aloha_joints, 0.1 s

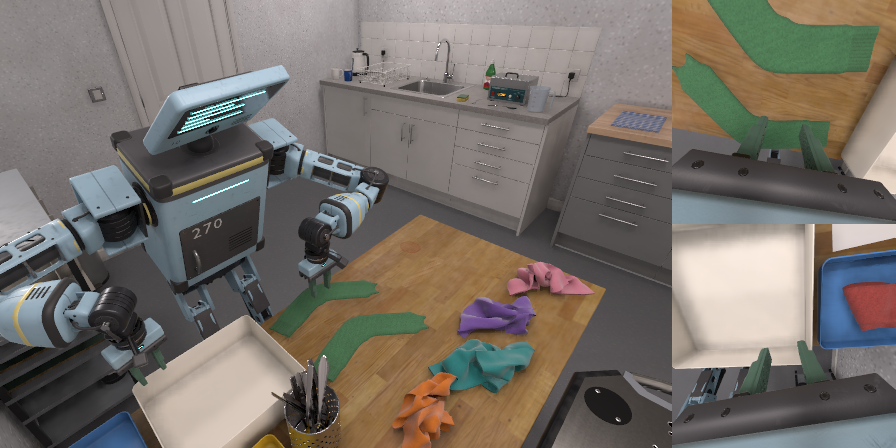R joints 83 84 -76 137 81 -81 45, 308 -344 928, 0 5 -100, 13 -99 -5, 37. L joints 89 39 -87 125 70 -91 85, 360 137 886, 1 0 -100, 0 -100 0, 45. Torso joints 459. Base. Camera 1001 -392 1651, -61 58 -54, 71 71 -4
[1.554, 0.689, -1.521, 2.180, 1.228, -1.582, 1.486, 0.41, 1.446, 1.474, -1.319, 2.397, 1.411, -1.419, 0.791, 0.34, 0.459, 0.000, 0.000, 0.000]

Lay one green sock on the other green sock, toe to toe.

[1.552, 0.690, -1.522, 2.181, 1.228, -1.582, 1.486, 0.41, 1.549, 1.337, -1.435, 2.459, 1.363, -1.461, 0.972, 0.34, 0.459, 0.000, 0.000, 0.000]
